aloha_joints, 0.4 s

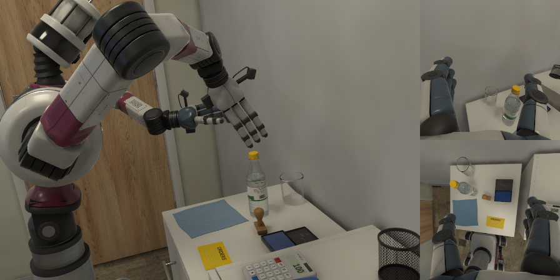R joints 153 39 54 115 -71 -56 150, 559 -141 363, 38 19 -91, 13 -98 -14, 126, tips 0 -75 145, 23 74 147, 0 74 147, -23 74 147. L joints 98 69 71 135 -33 46 19, 604 186 325, 91 -41 3, -41 -91 -5, 126, tips 0 76 145, 23 -74 147, 0 -74 147, -23 -74 147. Torso joints 161. Camera 218 -1171 668, 23 93 -29, 95 -27 -12
[1.710, 1.207, 1.246, 2.348, -0.580, 0.802, 0.339, 1.00, 0.000, 0.076, 0.145, 0.023, -0.074, 0.147, 0.000, -0.074, 0.147, -0.023, -0.074, 0.147, 2.663, 0.685, 0.938, 2.014, -1.239, -0.982, 2.613, 1.00, 0.000, -0.075, 0.145, 0.023, 0.074, 0.147, 0.000, 0.074, 0.147, -0.023, 0.074, 0.147, 0.161]

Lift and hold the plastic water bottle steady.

[1.602, 0.905, 1.123, 2.321, -0.464, 1.124, 0.305, 1.00, 0.000, 0.076, 0.145, 0.023, -0.074, 0.147, 0.000, -0.074, 0.147, -0.023, -0.074, 0.147, 2.662, 0.685, 0.938, 2.013, -1.239, -0.981, 2.612, 1.00, 0.000, -0.075, 0.145, 0.023, 0.074, 0.147, 0.000, 0.074, 0.147, -0.023, 0.074, 0.147, 0.161]
